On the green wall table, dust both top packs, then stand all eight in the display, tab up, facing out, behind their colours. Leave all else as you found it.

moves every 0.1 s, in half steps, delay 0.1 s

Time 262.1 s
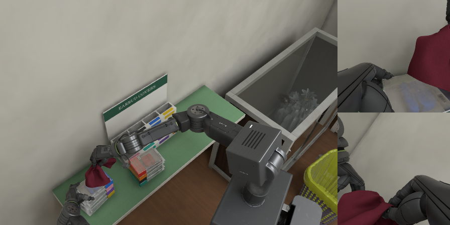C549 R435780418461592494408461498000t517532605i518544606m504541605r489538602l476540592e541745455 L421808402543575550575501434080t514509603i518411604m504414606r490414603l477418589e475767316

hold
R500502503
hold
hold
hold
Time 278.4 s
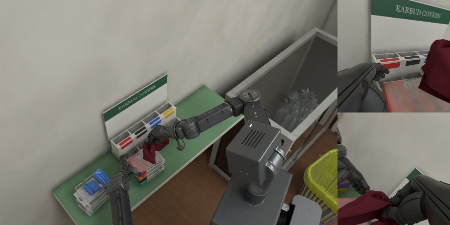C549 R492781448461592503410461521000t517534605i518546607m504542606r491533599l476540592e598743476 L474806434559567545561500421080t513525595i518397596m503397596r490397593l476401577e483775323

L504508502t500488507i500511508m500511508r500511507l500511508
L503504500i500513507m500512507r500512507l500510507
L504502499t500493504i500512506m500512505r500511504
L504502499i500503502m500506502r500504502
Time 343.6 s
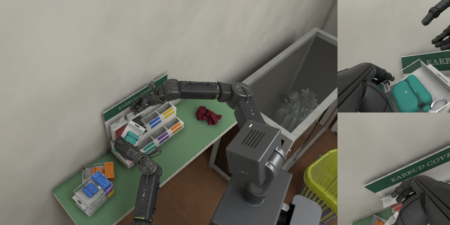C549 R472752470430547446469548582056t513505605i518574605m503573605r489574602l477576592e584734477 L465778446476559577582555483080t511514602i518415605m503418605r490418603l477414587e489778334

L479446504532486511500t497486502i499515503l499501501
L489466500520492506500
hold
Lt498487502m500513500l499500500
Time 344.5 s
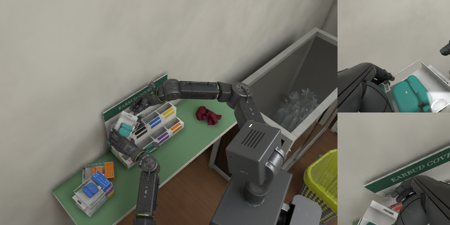C549 R472752470430547446469548582056t513505605i518574605m503573605r489574602l477576592e584734477 L460767448466542584579561502080t512513602i518415605m503418605r490418603l476414587e492779337

R493518496501498504500 L502498496
R485528481
R478532466
R477530458
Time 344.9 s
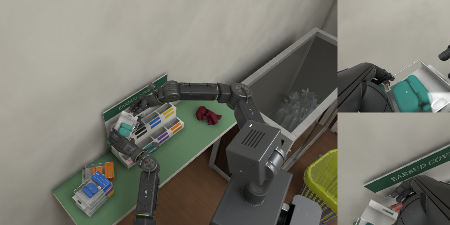C549 R470754469430546446467547582056t513505605i518574605m503573605r489574602l477576592e584736477 L460767448466542584579561501080t513513602i518414605m503418605r490418603l476412586e492779337

R482524461t500502500i500498500m500497500r500497500l500497500
R488516467t500504500i500495500m500495500r500495500l500495500
R495510474m500495500r500495500
R499504482t500504500i500495500m500495500r500495500l500496500
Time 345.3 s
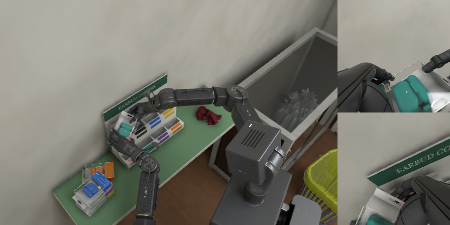C549 R467759463430546446467547582053t513506605i518572605m503571605r489571602l477572592e580738476 L460767448466542584579561501080t513513602i518414605m503418605r490418603l476412586e492779337

Rt500504500i500495500m500495500r500495500l500495500
Rt500504500i500495500m500495500r500495500l500495500
Rt500504500i500495500m500495500r500495500l500495500 Li500515503r500504500l500501501
Rt500504500i500495500m500495500r500495500l500495500
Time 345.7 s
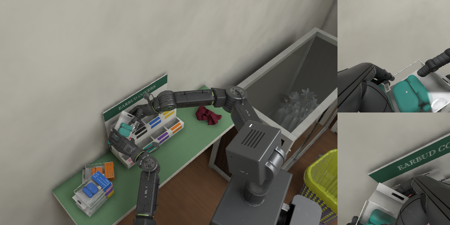C549 R467759462430546446467547582042t513511605i517566605m503565605r489565602l477566592e580738476 L460767448466542584579561501080t513513602i518414605m503418605r490418603l476412586e492779337

Rt500504500i500495500m500495500r500495500l500495500
Rt500504500i500495500m500495500r500495500l500495500
Rt500505500i500495500m500495500r500495500l500495500 Lm501512500r500506501l500499500
Rt500505500i500495500m500494500r500495500l501500500
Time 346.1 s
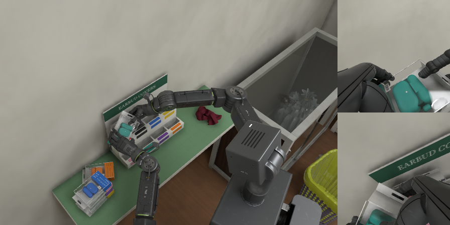C549 R467759462430546446467547582032t513515605i517560605m503559605r489560602l477561592e580738476 L460767448466542584579561501080t513513602i518414605m503418605r489418603l477413586e492779337

Rt500501500i500494500m500499500r500500499l500501500 Ll500501500
Rt500506499i500498499m500499499r500499500l500499500 Lt499494501i500508502m500506500r500503500
R500496494t501516496i500494498m500497498r500498499l500499500 Lt499500500i500501500m499500500r500500499l500499499
R502496493t502524494i500490497m500494498 L502498496t500501500i500499500m500499500r500499500
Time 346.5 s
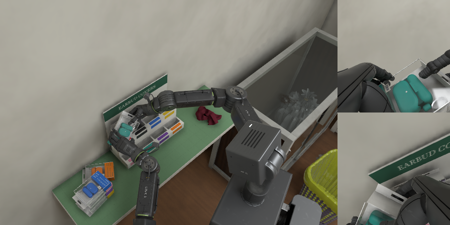C549 R467759462430546446467547582029t513515605i518556606m503557606r489558602l477560592e580738476 L460767448466542584579561501080t513513602i518414605m504418606r489418603l477415587e491779337

Rt502524493i500489497m500493498r500496499l500499500 L502496493t499501500i500498500m500498500r500498500l500497498
R504496493t502524493i499487496m500492497 L508490479t500501500i500498499m500498500r500497500l499495497
R504496493i499487496 L519476454t500501500i500498499m500497500r500497500l499495497
R510502499508496500500t501523493l500499500 L520468428492504500500t500505498i500490495m500491498r500491498l499491494e472498441
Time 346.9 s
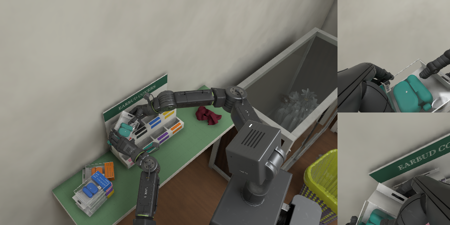C549 R467759461430546446467547582026t513518604i518557605m503557605r489557602l477559592e580738476 L460767447466542584579561501080t513516601i518413605m503416606r489416602l477415587e491779336

R524514508523490498500m501493498l500499500 L509468411477510497500t500507495i500484491m500486494r500487495l499489492e451480423
R536524518535486497500e530490505 L485480409465516495500t500500499i500489494m500493497r500493498l500495497e435458412
R543526525541484494500 L464498416456518492500t499503497i500489493m500492496r500492496l500494495e433444412
R545524526544482494500 L442514425454518492500t498497501i500495497m500499500r500499499l500497497e435434418
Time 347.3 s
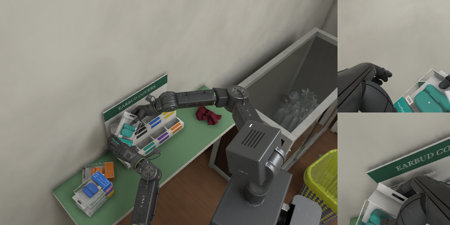C549 R470761463432552448464539585026t514518605i517557605m503557605r489557602l477558592e583738476 L462763435470550581580560492080t513521599i518404601m503404602r489405599l476405581e485778325

R545520524545482493500 L431524433452518490500t500503498i500492493m500494496r500494496l499493494e442428428
R542516521547484491500 L424530437452516490500t501499501i500499498m500501500r500500499l500498498e449426438
R539514518547486491500 L423534443452514490500t500502499i500499498m500498499r500498499l500498498e457426452
R535512514547486491500 L426536446452512490500t500499500i500502501m500501501r500501501l500501501e463428467
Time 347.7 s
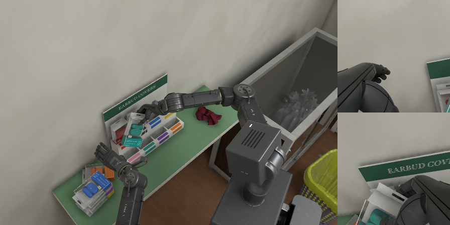C549 R477766467440567457457518588026t514518605i517557605m504557605r489557602l477558592e589736477 L451767423480571568580551469080t513520598i518398597m503400599r489400596l476400576e475767312

R532512511547486491500 L430536453452510490500t498500499i500503501l500502502
R528514509547486491500t499523493r501497499l500499500 L437538458452510490500t500500499i500503502l500503503
R524516508547488491500 L444540465452510490500
R520520506545490490500 L454544469451510492500t501500500
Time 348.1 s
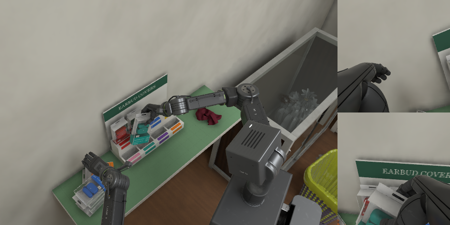C549 R483768470446580472450496587026t514518605i517557605m504557605r489557602l477558592e593735477 L440774415488588547580536452080t512519598i518402598m503401600r489401597l476402578e470756308

R516522502545490490500 L462546475452508493500
R511528500545490490500 L469550480452508493500
R506534497547490491500 L478552485452506493500
R501546499544492491500 L486556491456506492500
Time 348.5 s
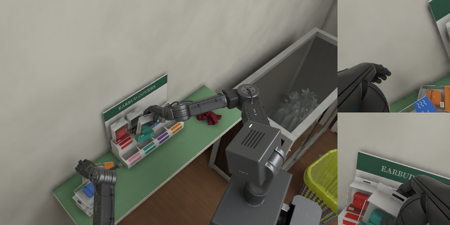C549 R486772472452588492444477580026t513518605i517557605m504557605r490557602l477558592e593736477 L432783410494597521578518440080t513519598i518402599m503401600r489401597l476404579e468750312

R497558500537494492500 L492560497465504495500
R494568503526496495500 L497552497477502497500
R494572503e478526494 L500532497489502500500
R497560503
